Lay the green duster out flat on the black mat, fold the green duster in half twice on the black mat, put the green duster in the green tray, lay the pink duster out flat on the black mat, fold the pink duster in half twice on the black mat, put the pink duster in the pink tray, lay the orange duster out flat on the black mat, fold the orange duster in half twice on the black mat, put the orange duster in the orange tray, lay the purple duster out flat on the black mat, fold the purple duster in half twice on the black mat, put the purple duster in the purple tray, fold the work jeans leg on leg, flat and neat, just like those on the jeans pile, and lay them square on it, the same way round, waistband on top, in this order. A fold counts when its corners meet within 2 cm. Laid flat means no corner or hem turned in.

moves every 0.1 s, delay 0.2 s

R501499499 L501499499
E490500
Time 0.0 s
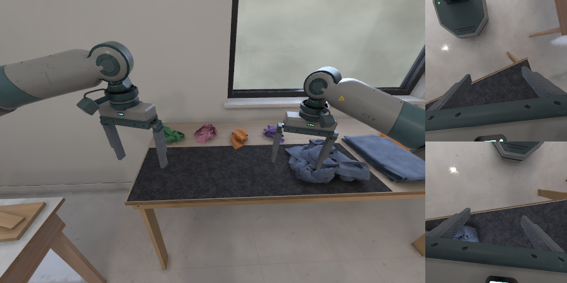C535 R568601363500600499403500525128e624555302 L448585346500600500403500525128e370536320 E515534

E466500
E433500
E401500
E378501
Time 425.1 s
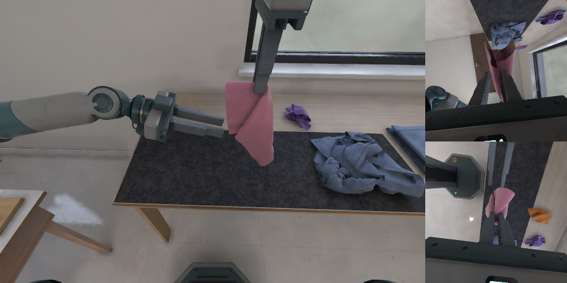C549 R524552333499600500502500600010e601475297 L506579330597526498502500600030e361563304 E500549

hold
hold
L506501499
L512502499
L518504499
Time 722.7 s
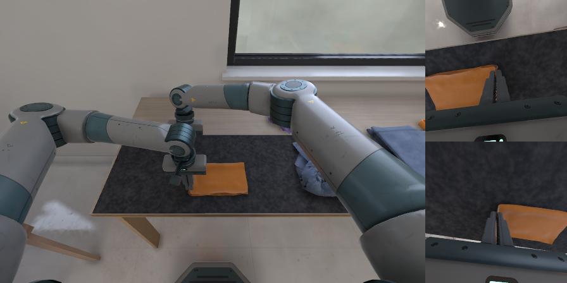C549 R477649354498595469600503502004e552566340 L480651325498600500400498499003e398574328 E500549

R529475499500500506500 L523476499500500506500
R531477499500500506500 L526478499500500506500
R532480499500500505500 L527481499500500506500
R528485499499500505500 L524485500500500505500
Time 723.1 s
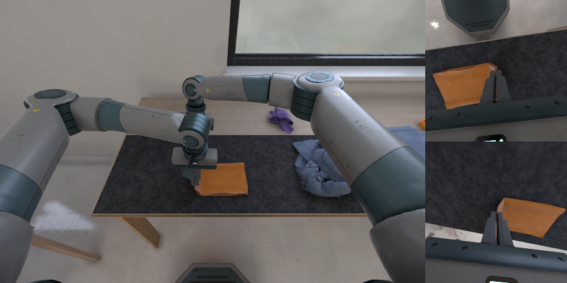C549 R485641354492595468600509502004e566562340 L486643325492600500400492499003e408569333 E500549

R521490499 L518490500500500504500
R513494499 L511494500
hold
hold
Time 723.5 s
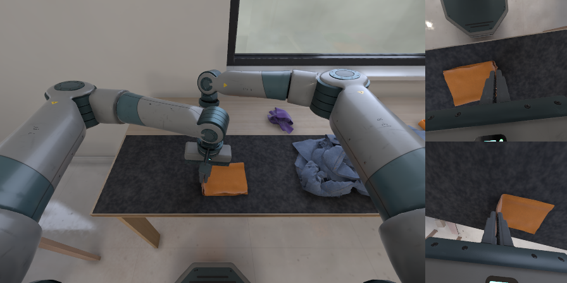C549 R492638354488594468599513502004e575561339 L492640325487599500401487499003e417567336 E500549

hold
hold
hold
L500500499
hold
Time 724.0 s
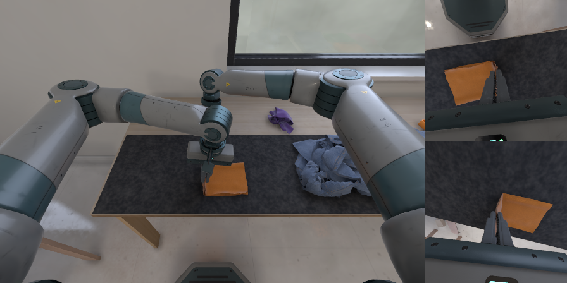C549 R493637354488594467599513502004e576561339 L493639326487599500401487499003e418567336 E500549

L499500499
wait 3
R507498499500500502500 L507498499500500501500
R514497500500501503500 L515498500500500502500
R524497500500501504500 L524498499500500504500
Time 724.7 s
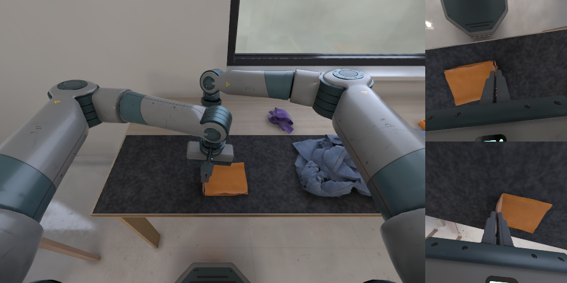C549 R493637354488594468599513502004e576561339 L493640326487599500401487499003e419567336 E500549

R531499500500500505500 L530500498500500506500
R536503500500500506500 L533502498500500506500
R537508500500500506500 L533505499501500506500
R536513500500500506500 L533509500501500506500
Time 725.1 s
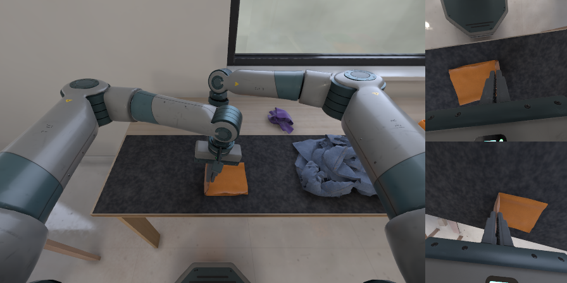C549 R500637354484593468598518501004e587562337 L500639326483598499402483499003e430567338 E500549

R533517501500500506500 L533512500501500506500
R530521501500500506500 L531516500500500505500
R528523500500500506500 L529519500500500505500
R525525500500500505500 L526523500500500505500e539511494
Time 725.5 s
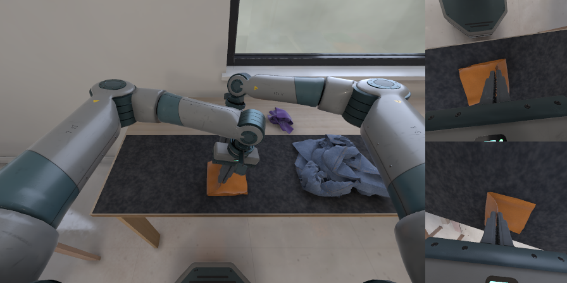C549 R511641355478592468597524501004e598566333 L510642326476597499403476499003e445569338 E500549

R523527500500501505500 L524526500501500505500
R521529500500501505500 L521528500501500505500
R518530500500500505500 L518529499501501504500
R514525499501500504500 L513525499501501504500
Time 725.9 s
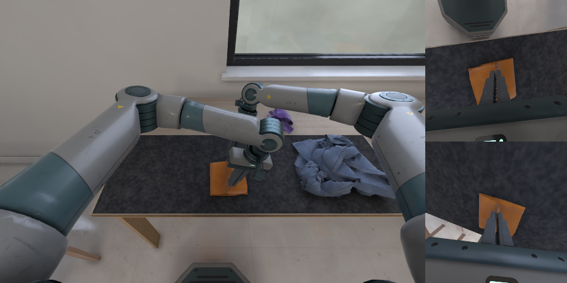C549 R519650355472590467595530501004e606572328 L519650326470595499405470499003e457573336 E500549

R509519498501500503500 L509519499
R505511498
L501505499
L500501499500500500500
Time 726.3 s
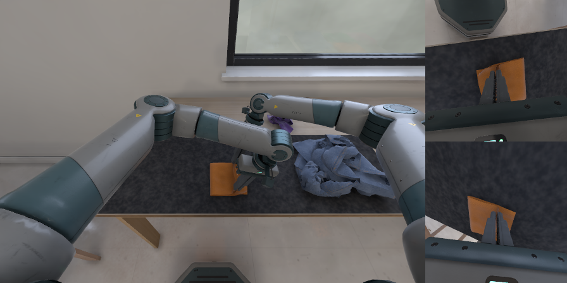C549 R524658355468589468594534501004e609577326 L523658326466594500406466499003e463577334 E500549

hold
hold
hold
hold
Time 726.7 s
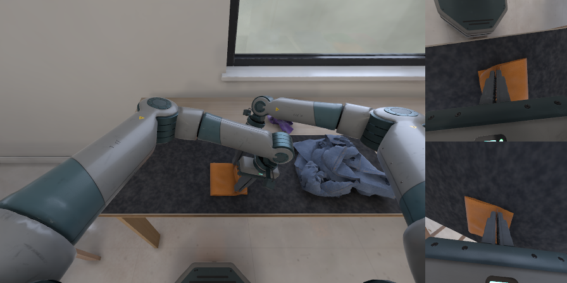C549 R524659355468589468594534501004e609577325 L523659326466594500406466499003e464577334 E500549

hold
R497499500 L498499499
hold
hold
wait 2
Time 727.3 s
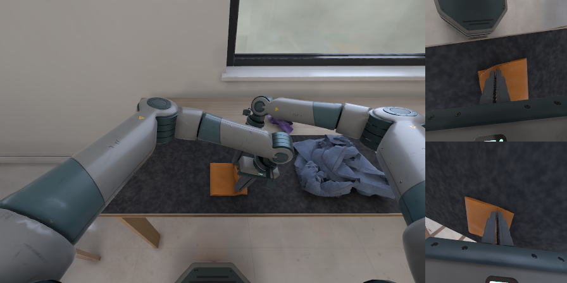C549 R524659355468589468594534501004e609577326 L523659326466594500406466499003e464577334 E500549

R501500499500500496524 L501500499500500496525
R503500499500500492500 L503501498500500492500
R506501499500500487500 L505502498500500487500
R509502500500500483500 L507502499500500483500
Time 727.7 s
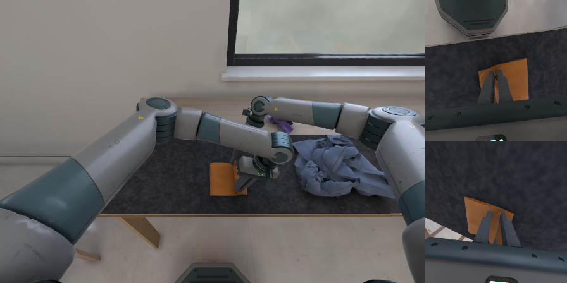C549 R524659355470590468595531501028e607577326 L523659326469595500405469499028e462578334 E500549

R512503499500500481500 L511502499500500481500
R515503500500500480500 L515502499500500480500
R518502499500500482500 L518502499500500482500
R520501499500500484500 L521501500500500484500e484509500
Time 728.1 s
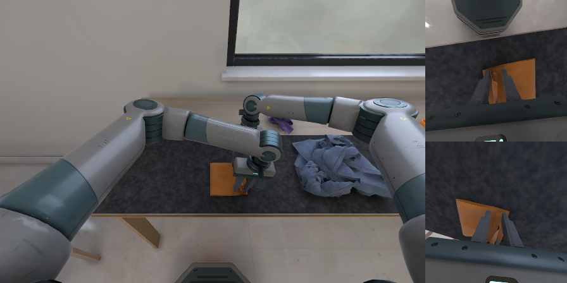C549 R528660355488594468599513501028e602573330 L527660326487599500401487499028e453580335 E500549

R520500499500500487500e490491506 L522500500500500488500
R520500499500500490500 L520500499500500490500
R516499499500500492500 L516499498500500493500
R512499499 L511499498500500495500
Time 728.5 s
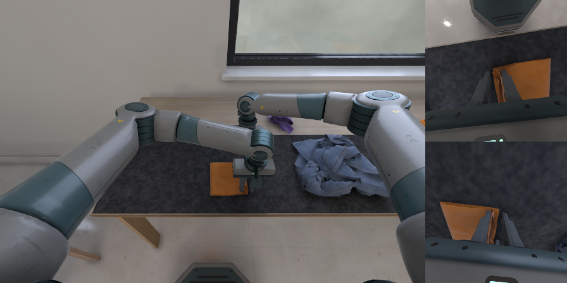C549 R534660356502595468600498501028e599569332 L534660327502600500400502499028e449582335 E500549

hold
R503499499 L503499499
hold
L500499499500500499500
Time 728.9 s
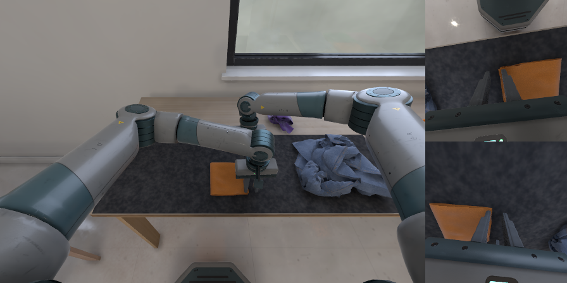C549 R537660356506594468600494500028e599568332 L537660326506600500400506499028e449583335 E500549

hold
hold
R500492499 L501494499
R502484500 L502488499
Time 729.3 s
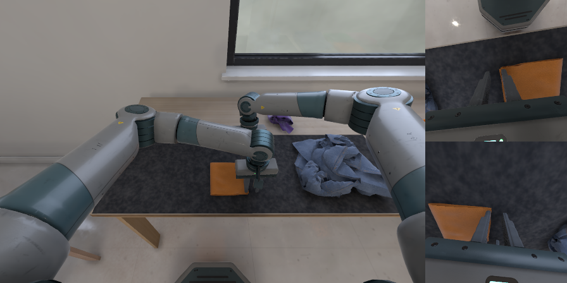C549 R538660356506594468600494500028e599568332 L537660326507600500400507499028e449584335 E500549

R503476500501498500500 L503481499
R505470501500496501500 L501478499500500501500
R507467504500493502500 L495477498500500502500
R510467507500491503500 L489477498500500504500
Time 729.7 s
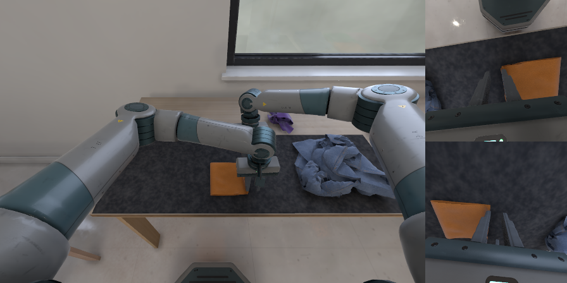C549 R539654356506595468600494502028e601565332 L538656326507600500400507499028e449581335 E500549

R512469512500490504500 L481479499500500504500
R513473515499490504500 L476482499500500505500
R511478514499491503500 L477487499
R509483511499493502500 L481491499500500503500
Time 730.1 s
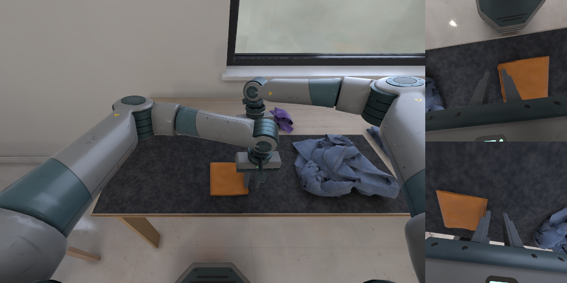C549 R542645359506595469599498512028e603560331 L533649326503600500400503499028e447577337 E500549

R506490506500496501500 L488495499
hold
hold
hold
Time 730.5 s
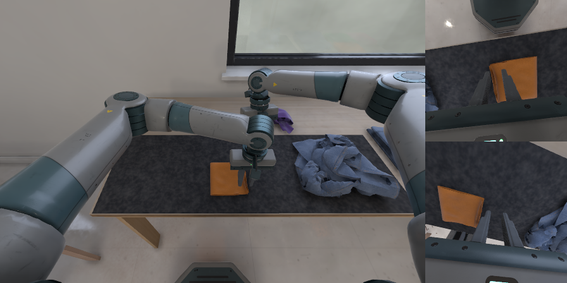C549 R545641363506595468598500518028e604558331 L529647326500600500400500499028e445575337 E500549

hold
R495498498502501500522 L490493497501502500472
R491498497504503501500 L480487495501504500500e482489503
R484499494506504501500 L467478494502507500500
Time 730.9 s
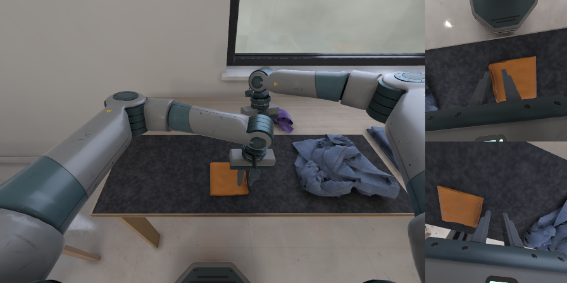C549 R545641363506595469598500518046e604558331 L528647326500600500400500500016e444575337 E500549

R478500491508504500500 L458472494503509500500
R473501488508504500500 L452467494503510500500
R470501486507504500500 L449465494503511500500
R468502484507504500500 L448465495502511500500
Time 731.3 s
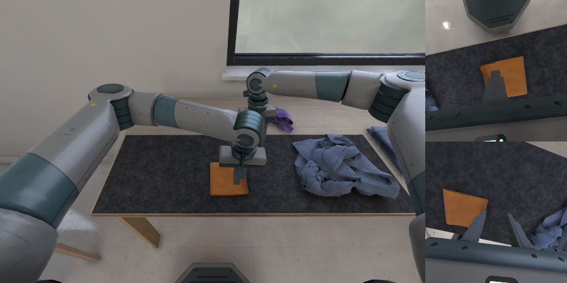C549 R539641361504597476599499514050e604557331 L517639324500600503400500508000e434568338 E500549

R466504482507504499500 L448466496502512500500
R464506481507503499500e481499508 L448467497502512500500
R463507482507503500500 L449467498503514500500
R463507482507503500500 L448467499503516499500
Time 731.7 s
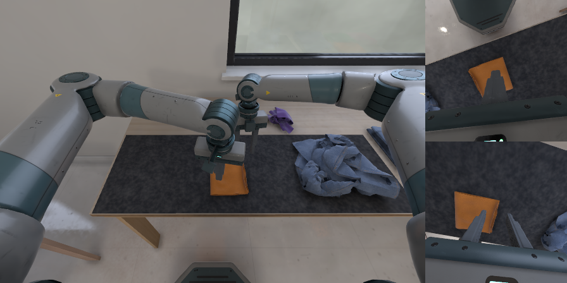C549 R529642356504598483600498509050e601557333 L501629323502600506402501521000e417561337 E500549

R464507482506503500500 L448466501503518499500
R467508482506503500500 L448467502503519499500
R469509482506503499500 L448468503503519499500
R471512481506503499500 L448469504504519499500e436479467
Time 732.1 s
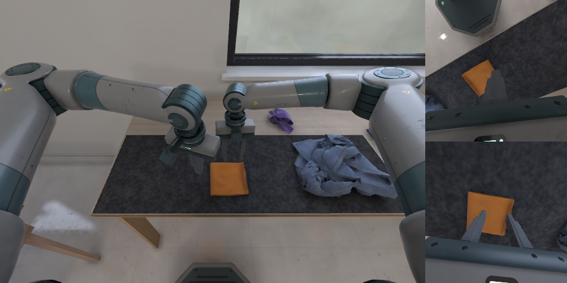C549 R518645350504599490600497506050e594558335 L485619324505599509408501539000e399553331 E500549

R472515481506503498500 L448468505504520498500
R473518481506502498500 L447468507504520498500
R475520482505502498500 L448469508503519499500
R480519485504501499500 L457475507502516499500
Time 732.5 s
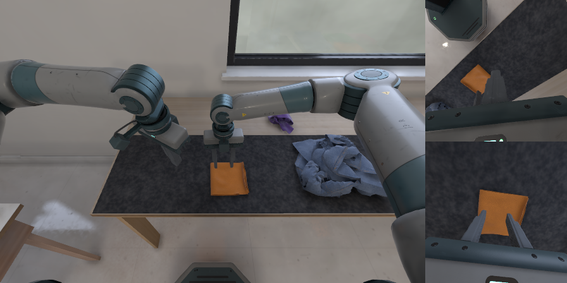C549 R509650345506600497600495502050e586560338 L468609326509599512418501557000e378547320 E500549

R485515489503501499500 L468481504502512500500
R492509493 L482488502
L492494500
hold
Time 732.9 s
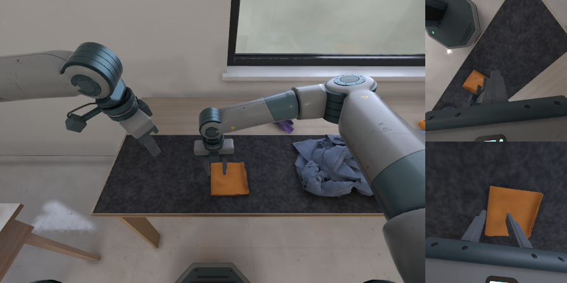C549 R504655341507600500600493501050e580564339 L457602328512598512428500569000e366545309 E500549

L500499499500501500500
hold
hold
L501499499
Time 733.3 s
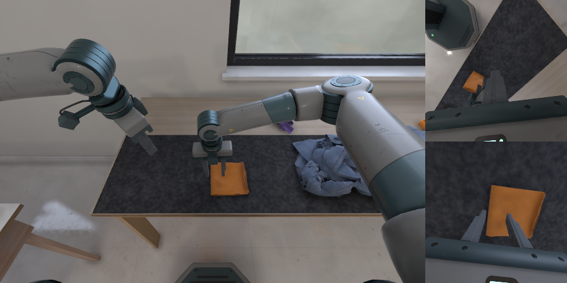C549 R504656341507600500600493501050e579564339 L455602328512598512429500570000e365545308 E500549

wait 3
R502499499 L502499499
R503500499 L503499499
hold
hold
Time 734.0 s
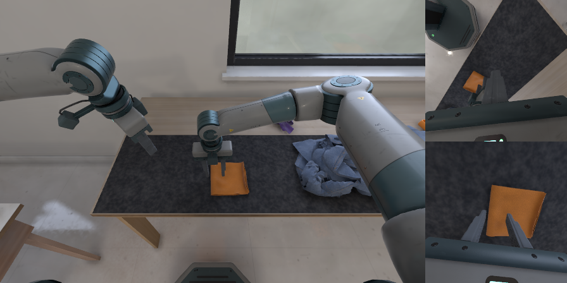C549 R504655341507600500600493501050e579564339 L456602328512598512429500570000e365545308 E500549

hold
hold
R501503499
R500508499
R500515500
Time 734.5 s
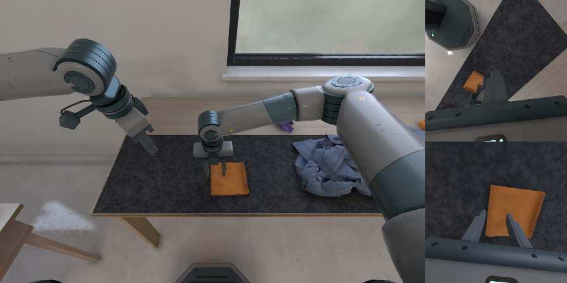C549 R504656341507600500600493501050e580565339 L456602328512598512429500570000e365545308 E500549

R500519500
R501518499
R501514499e498507499
hold
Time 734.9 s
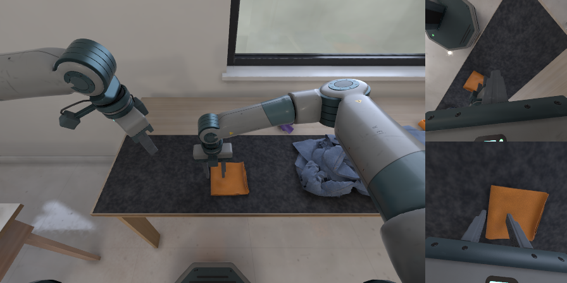C549 R504660341507600500600493501050e579568338 L456602328512598512429500570000e365545308 E500549

hold
hold
hold
R505501499500500500493 L501499499
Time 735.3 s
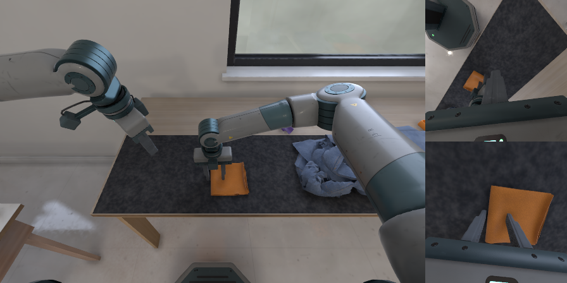C549 R504663341507600500600493501050e579569338 L456602328512598512429500570000e365545308 E500549

R508501498
R508501498500500500497
hold
hold
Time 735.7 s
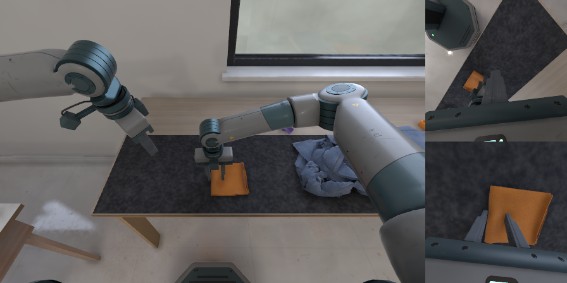C549 R505664341507600500600493501040e580569338 L456602328512598512429500570000e365545308 E500549

hold
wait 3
R506500500500500500493
R509500500
R509500500500500500496
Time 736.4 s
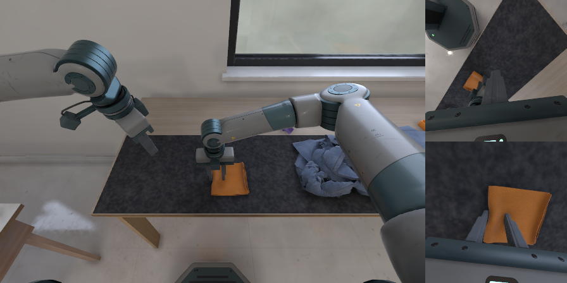C549 R506664341506600500600494501039e581569338 L456602328512598512429500570000e365545308 E500549

hold
hold
hold
hold
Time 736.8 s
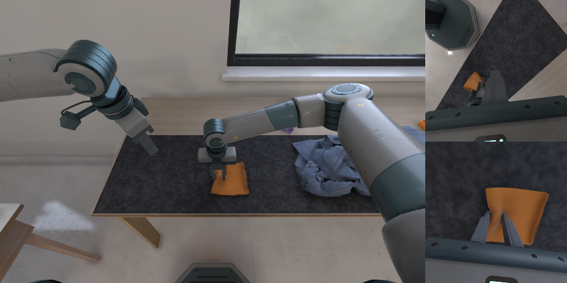C549 R507664341506600500600494501029e582569338 L456602328512598512429500570000e365545308 E500549

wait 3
R505501499500500500493
R508501499
R508500499500500500497
hold
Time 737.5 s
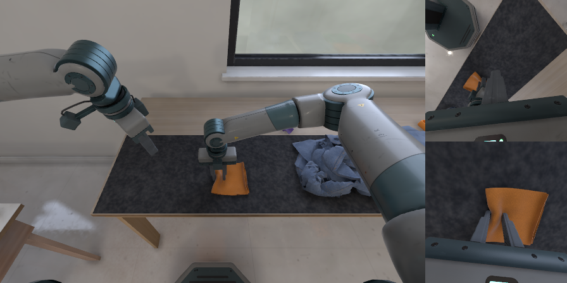C549 R508663341507600500600493501023e583569337 L456602328512598512429500570000e365545308 E500549

hold
R503501500
hold
hold
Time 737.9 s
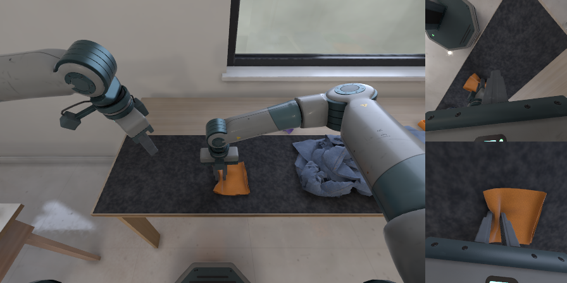C549 R509663341506600500600494501020e584569337 L456602328512598512429500570000e365545308 E500549

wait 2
R502501499501500500493
hold
R502501499500500500494
hold
R501501499500500500496
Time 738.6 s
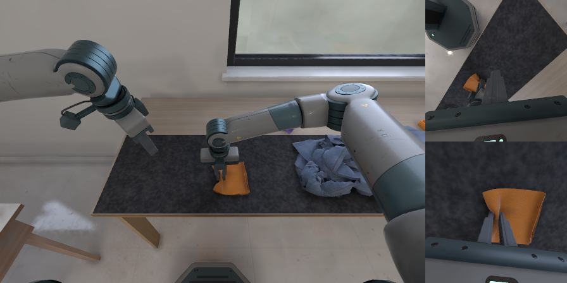C549 R509663341507600501600493501012e584569337 L456602328512598512429500570000e365545308 E500549

hold
hold
hold
R501501499500500500497
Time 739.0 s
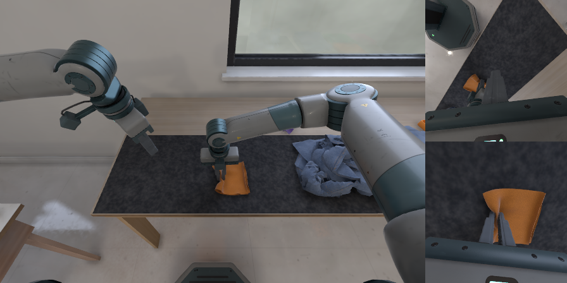C549 R509663341507600501600493501010e584569337 L456602328512598512429500570000e365545308 E500549

hold
R502501499500501500497
hold
hold
